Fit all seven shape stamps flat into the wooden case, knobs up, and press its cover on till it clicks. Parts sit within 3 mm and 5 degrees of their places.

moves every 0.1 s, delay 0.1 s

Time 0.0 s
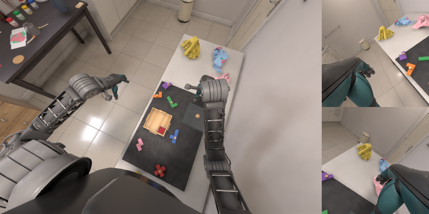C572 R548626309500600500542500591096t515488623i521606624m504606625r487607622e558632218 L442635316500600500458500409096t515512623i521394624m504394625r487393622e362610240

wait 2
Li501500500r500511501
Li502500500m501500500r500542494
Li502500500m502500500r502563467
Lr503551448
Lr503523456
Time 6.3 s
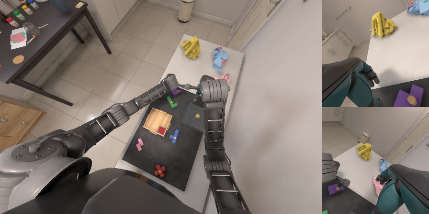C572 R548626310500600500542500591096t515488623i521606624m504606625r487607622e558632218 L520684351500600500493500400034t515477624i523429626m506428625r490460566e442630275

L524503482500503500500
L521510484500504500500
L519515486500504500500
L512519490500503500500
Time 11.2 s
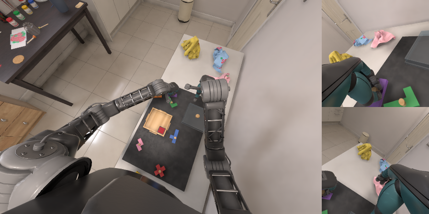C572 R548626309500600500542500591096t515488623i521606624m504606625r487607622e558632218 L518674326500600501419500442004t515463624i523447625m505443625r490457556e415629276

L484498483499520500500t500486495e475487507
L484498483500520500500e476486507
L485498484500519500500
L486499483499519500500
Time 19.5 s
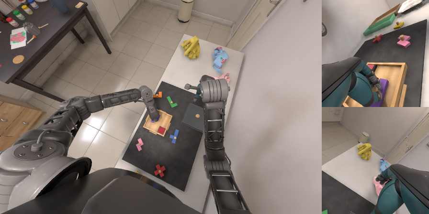C572 R548626309500600500542500591096t515488623i521606624m504606625r487607622e558632218 L484691288507600494461508592004t516464624i524447625m506443625r490457556e397619281

hold
Lt499493498m500506497
Lt500498499i500501499m500502499
Lt500501500i500499500m500499500
Lt500503500i500496500m500497500
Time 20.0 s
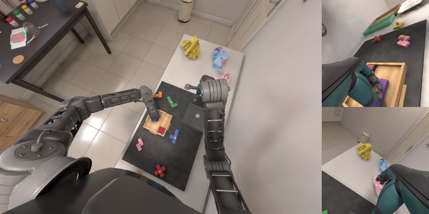C572 R548626309500600500542500591096t515488623i521606624m504606625r487607622e558632218 L484691288507600494461508592005t515465624i524447625m506443625r490457556e397619281

Lt500504500i500494500m500495500
Lt500511500i501485500m500489500r500502504
Lt500508500i500487500m500491500r500501505
Lt500505500i499492500r500501505
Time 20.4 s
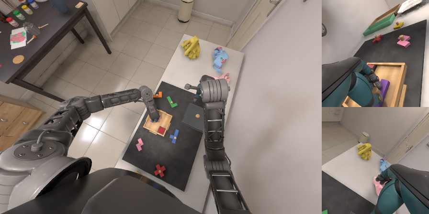C572 R548626309500600500542500591096t515488623i521606624m504606625r487607622e558632218 L484691288507600494461508592018t515470624i524439625m506436625r490458556e397619281

Lr500501506
hold
Lm500500501r500501504
hold
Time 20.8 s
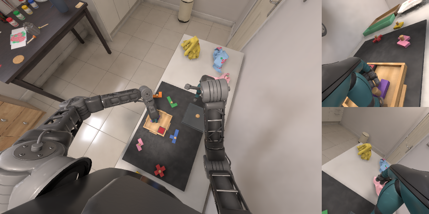C572 R548626309500600500542500591096t515488623i521606624m504606625r487607622e558632218 L484691288507600494461508592030t515476624i523431625m506431625r490460564e397619281

hold
Lt500496501i500503501m500505500
Lm500506500
Lt500496500i500504500m500506499
Lt500494500i500506500m500506500
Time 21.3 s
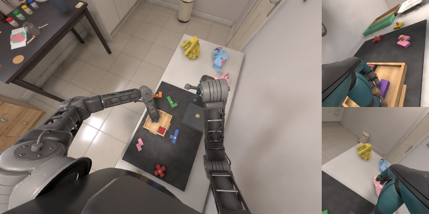C572 R548626309500600500542500591096t515488623i521606624m504606625r487607622e558632218 L484691288507600494461508592024t515473625i523433626m506434626r490460566e397619281

Li500506500m500505500
Lt500495500i500505500m500505500
Lt499495500i500506500m500506500
Lt499495500i500506500m500505500
